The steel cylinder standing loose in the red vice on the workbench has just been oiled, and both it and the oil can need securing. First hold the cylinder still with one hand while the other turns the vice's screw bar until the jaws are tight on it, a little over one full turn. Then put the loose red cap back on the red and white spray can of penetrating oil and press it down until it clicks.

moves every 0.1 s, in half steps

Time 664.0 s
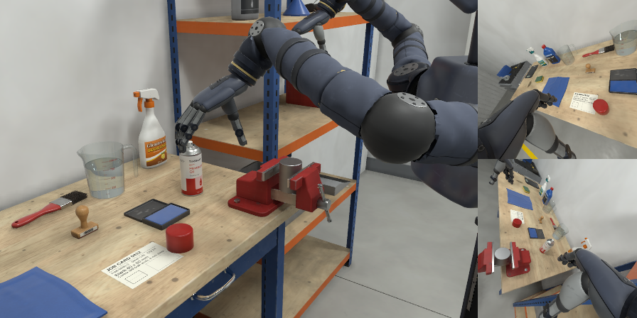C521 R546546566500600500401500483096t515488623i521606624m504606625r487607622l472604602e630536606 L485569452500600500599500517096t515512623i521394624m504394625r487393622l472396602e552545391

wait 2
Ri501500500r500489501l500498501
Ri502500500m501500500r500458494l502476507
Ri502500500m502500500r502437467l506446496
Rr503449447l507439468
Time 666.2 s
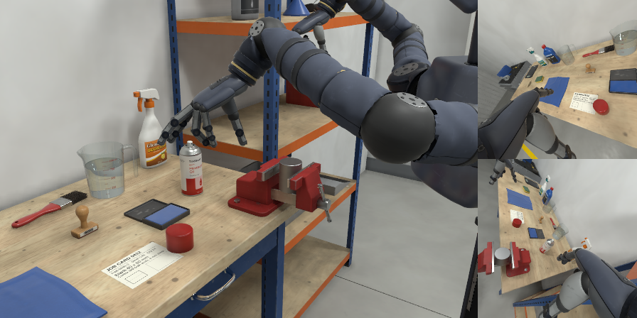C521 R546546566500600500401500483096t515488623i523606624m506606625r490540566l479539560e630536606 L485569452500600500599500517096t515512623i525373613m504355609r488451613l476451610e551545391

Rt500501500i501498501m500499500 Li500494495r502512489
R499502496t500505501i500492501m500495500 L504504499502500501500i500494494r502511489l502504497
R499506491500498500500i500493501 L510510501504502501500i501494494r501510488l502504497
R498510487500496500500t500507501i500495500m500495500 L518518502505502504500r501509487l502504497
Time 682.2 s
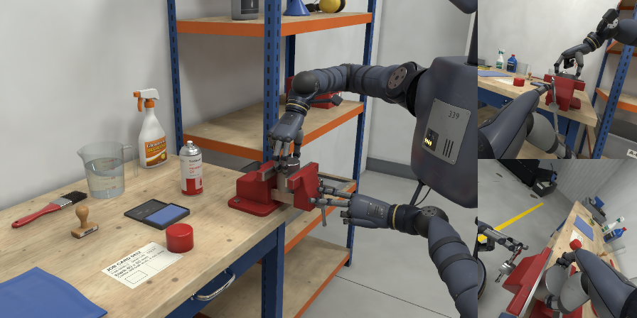C521 R531608521500600500441500419053t515513624i524581626m507581625r490543556l478542551e586567608 L566631503470549582591541508096t515512623i529363604m494346601r491467567l480466563e607633387

L506494508
L506496508
L506496508
L506494508
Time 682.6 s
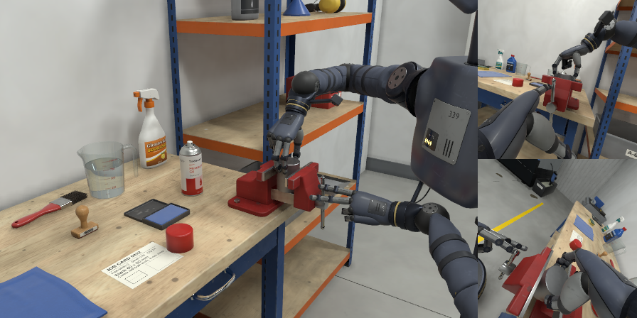C521 R531608521500600500441500419053t515513624i524581626m507581625r490543556l478542551e586567608 L568630505470549582591541508096t515512623i529363604m494346601r491467567l480466563e607633389

L508494509
L508496509i503501501
L505496510
L505496510
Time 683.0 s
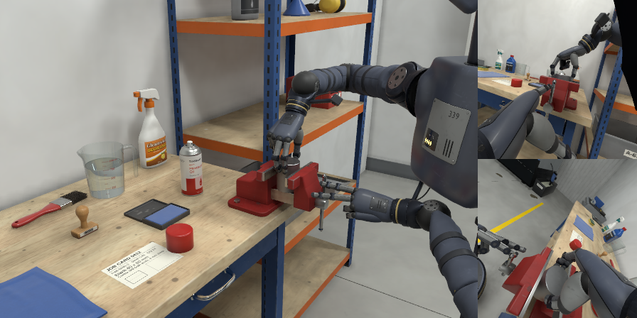C521 R530608521500600500441500419053t515513624i524581626m507581625r490543556l478542551e586567608 L569629507470549582591541508096t515512623i530362603m494346601r491467567l480466563e607634391

L508498509i502503502e493500508
L508498509
L506498508i501503503
L508498509
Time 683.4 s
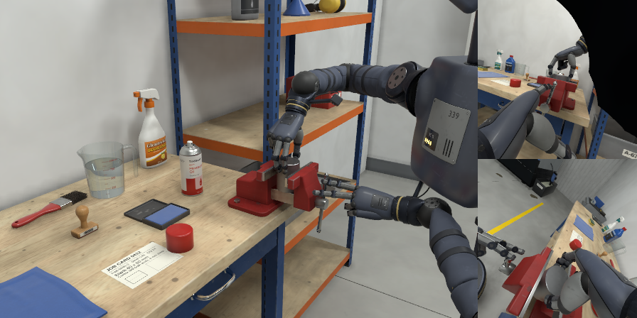C521 R530608521500600500441500419053t515513624i524581626m507581625r490543556l478542551e586566608 L570628509470549582591541508096t515512623i530363604m494346601r491467567l480466563e607635393

R500500500 L508498509
L507498511
L507500511
L505500510
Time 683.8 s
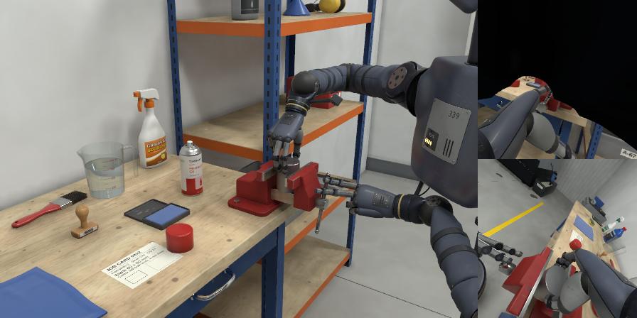C521 R530608521500600500441500419053t515513624i524581626m507581625r490543556l478542551e586566608 L571628511470549582591541509096t515512623i529363604m494346601r491467567l480466563e608636395

L505500510
L506500508
L508502509
L508502509
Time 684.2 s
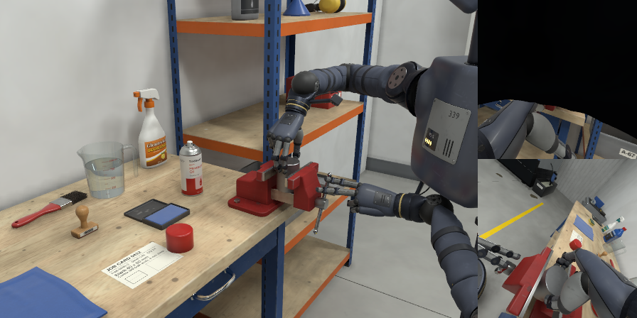C521 R530608521500600500441500419053t515513624i524581626m507581625r490543556l478542551e586566608 L573628512470549582591542509096t515512623i529363605m494346601r491467567l480466563e608636397

L507502511
L507504511
L508504509
L506504508
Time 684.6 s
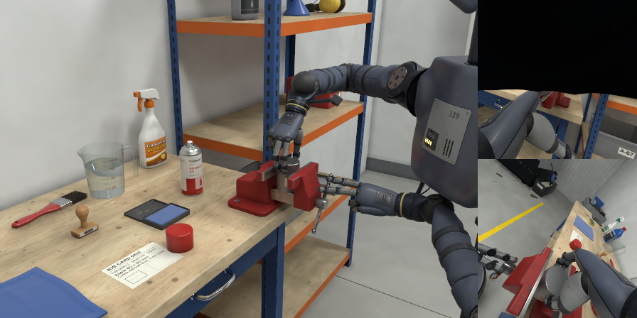C521 R530608521500600500441500419053t515513624i524581626m507581625r490543556l478542551e586566608 L574629514470549582591541508096t515512623i529363604m494346601r491467567l480466563e609637399

L506504508
L506506508
R500500500 L506506508
L506506508
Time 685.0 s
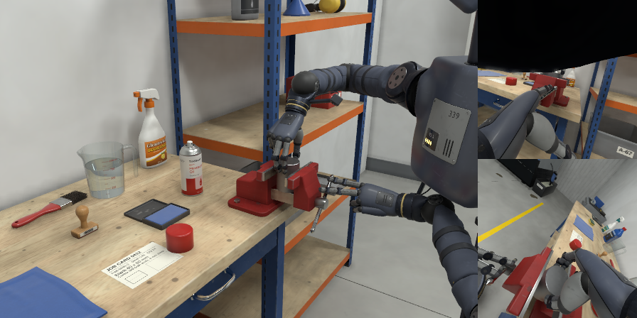C521 R530608521500600500441500419053t515513624i524581626m507581625r490543556l478542551e586567608 L575630516470549582591542508096t515512623i530363604m494346601r491467567l480466563e610638400

L506506508i501503503
L506506508
L506508508
L506508508e496500507
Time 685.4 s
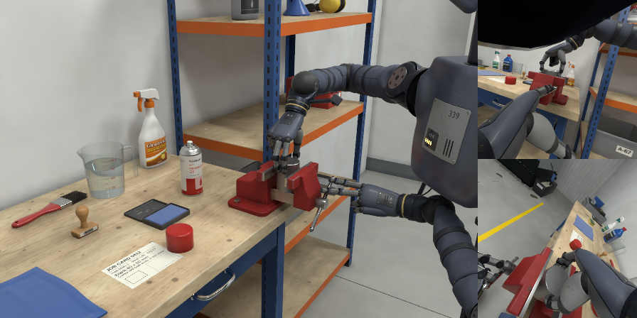C521 R530608521500600500442500419053t515513624i524581626m507581625r490543556l478542551e586567608 L576631517470549582590542509096t515512623i530363604m494346601r491467567l480466563e611638402

L506508508
L504508508
L504510508
L504510508i500503503
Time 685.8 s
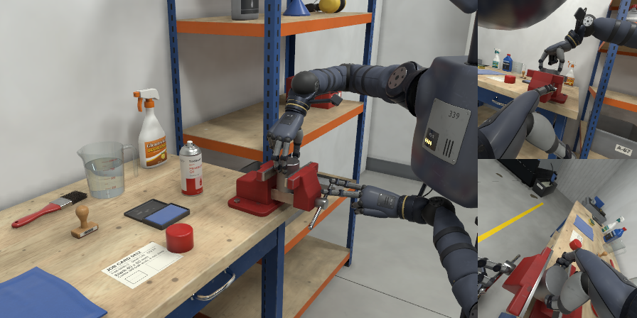C521 R530608521500600500442500419053t515513624i524581626m507581625r490543556l478542551e586567608 L577633518470549582590542509096t515512623i530363604m494346601r491467567l480466563e611638403

L504510508
L504510508
L504510508m497500499
L504512508m493501499
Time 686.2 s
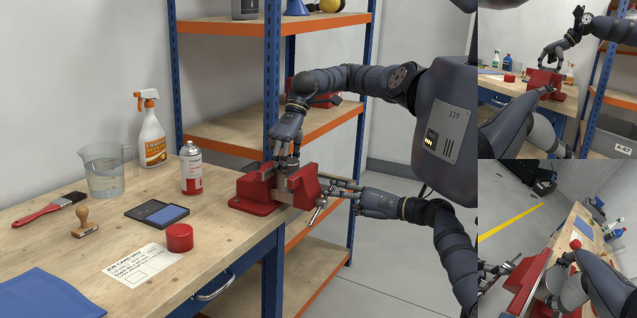C521 R530608521500600500442500419053t515513624i524581626m507581625r490543556l478542551e586567608 L578634519469549582590542509096t515512623i530363604m494345599r491467567l480466563e612639404

L505512506m492501499
L505514506
L504518508i500503503m495502501
L504520508
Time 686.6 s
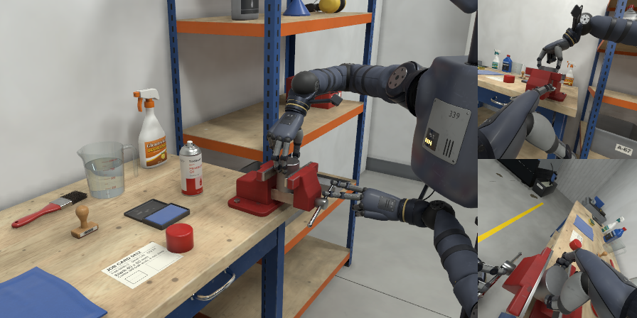C521 R530608521500600500441500419053t515513624i524581626m507581625r490543556l478542551e586566608 L578635520468548582589544509096t515512623i531361602m492343596r491467567l480466563e613639404

L505522506i499504504m496503504
L505522506m496504504
L500498500500500500500i497505505
L498494499m496506508
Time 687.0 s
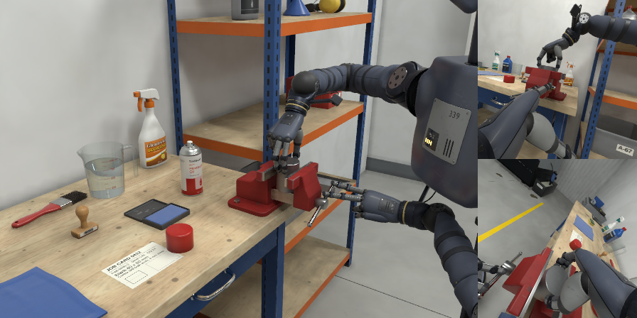C521 R530608521500600500441500419053t515513624i524581626m507581625r490543556l478542551e586566608 L578636520467547581588546509096t515512623i531361602m492342595r491467567l480466563e613639404

Li497504504
Li498502502m498503503
Lm496503501
Li498501501m496502501
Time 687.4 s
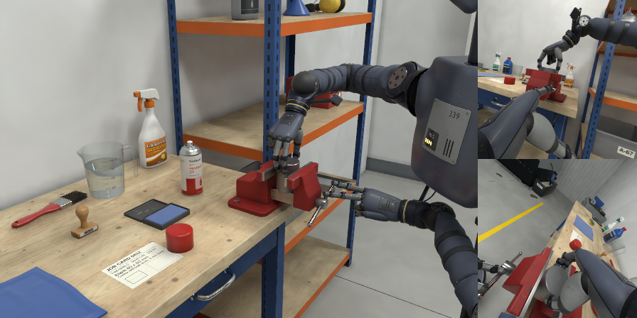C521 R530608521500600500441500419053t515513624i524581626m507581625r490543556l478542551e586567608 L578635520466547582588546510096t515512623i530363605m490344597r491467567l480466563e613639404

L501500503m497502501
L503496505i497501501m499502502
L504490508m501502502
L505484510i499501501m502502502
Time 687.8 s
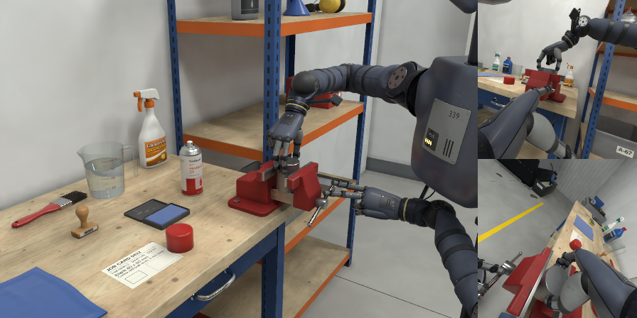C521 R530608521500600500441500419053t515512624i524581626m507581625r490543556l478542551e586567608 L578634521467547582589545510096t515512623i526363605m489345597r491467567l480466563e614639405

L508482515i501500501
L513482519i504502502m491498493
L514482521e500502525
L514484521
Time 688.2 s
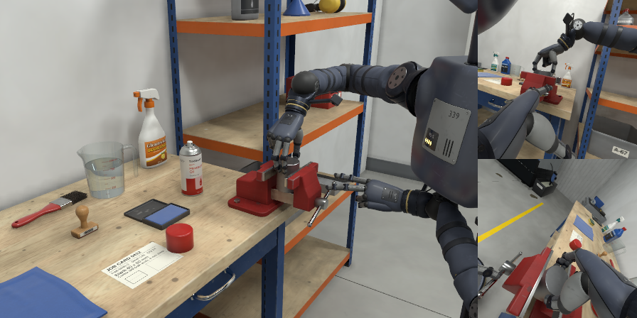C521 R530608521500600500441500419053t516513624i524581626m507581625r490543556l478542551e586567608 L581630525468548582589544509096t515512623i529365606m483345593r491467567l480466563e615640410

L508490513496502501500i501501501
L503500503491504503500
L496508492487508507500
L493514489483512507500
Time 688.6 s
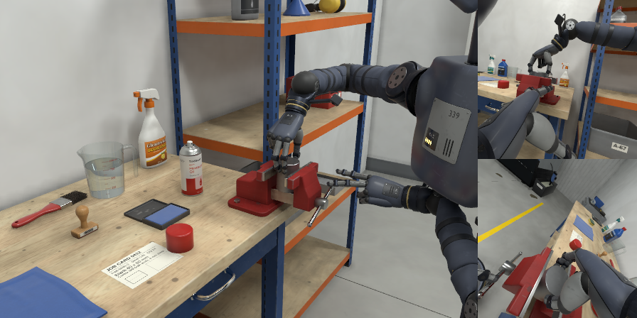C521 R530608521500600500441500419053t516513624i524581626m506581625r490543556l478542551e586567608 L582630526469552580588547504096t515512623i530366607m481344591r491467567l480466563e613640411

L490514486478514510500
L488512486476514511500
L488512484476514511500e453484477
L486512483476514511500
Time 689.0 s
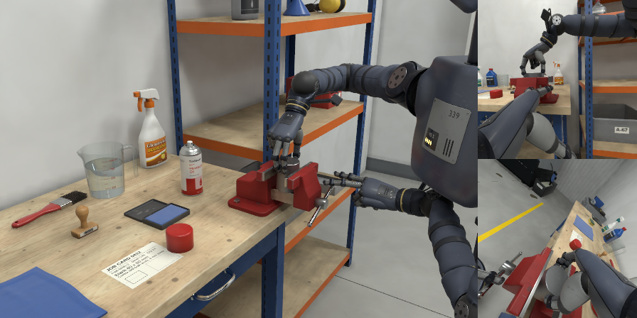C521 R530608521500600500441500419053t516513624i524581626m506581625r490543556l478542551e586566608 L580633523472562573584553486096t515512623i530366607m481344591r491467567l480466563e605637406

Rt499525496m500488498 L484510485476514509500
L486508485478514510500
L488506486481512509500
L489506488483510507500m500500499
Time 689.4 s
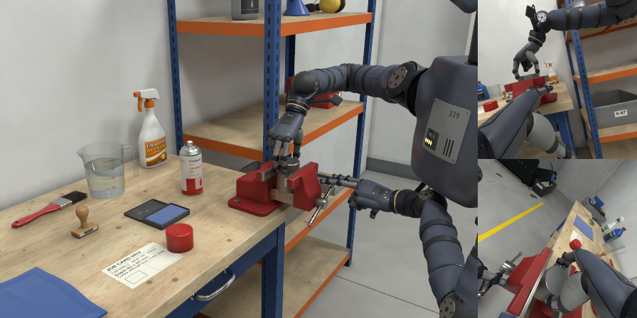C521 R530608521500600500441500419053t516513625i524581626m506581625r490543556l478542551e586566608 L577635519474571566578556471096t515512623i530366607m481344591r491467567l480466563e596633402

L489504495489506503500
L492504500496504501500
L495502503
hold
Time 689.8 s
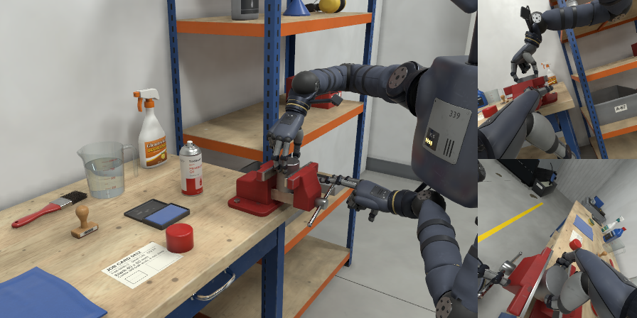C521 R530608521500600500441500419053t515513625i524581626m506581625r490543556l478542551e586566608 L576636518473573562574557465096t515512623i530366607m481344590r491467567l480466563e594632400

hold
L499500504
L502498507
L503498509
L505500512
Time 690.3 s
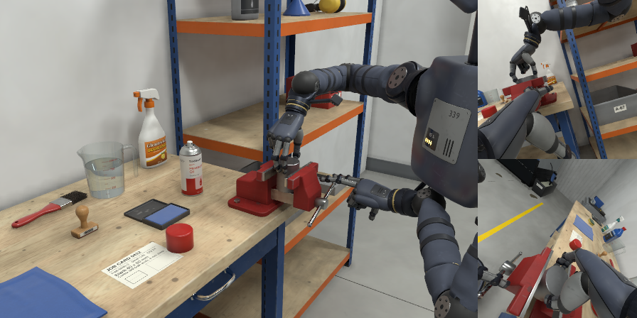C521 R530608521500600500441500419053t516513625i524581626m506581625r490543556l478542551e586566608 L577636519473574562575557465096t515512623i530366607m481343589r491467567l480466563e594632402

L503504511m500500501
L501506511m500500501
L499508510m500501502e491498510
L500510508
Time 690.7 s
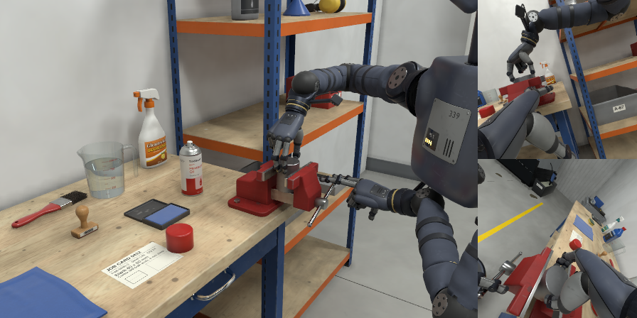C521 R530608521500600500441500419053t516513625i524581626m506581625r490543556l478542551e586566608 L577637521474574562575556465096t515512623i530366607m481343589r491467567l480466563e594633404

L501510504
L503508503
L503508503
Rt498524495m501487497 L503508503
